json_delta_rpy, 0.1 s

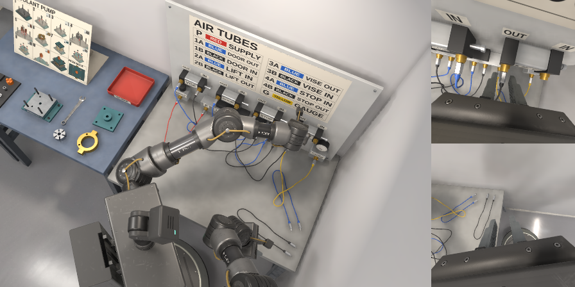R 408 -118 279, 43 -21 -88, -43 -90 0, 28. L 726 271 210, 29 29 -91, 70 -71 0, 25. Base. Camera 109 -330 1692, 18 40 -90, 94 -32 5

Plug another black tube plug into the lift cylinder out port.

{"left": {"grip": 0.26}}
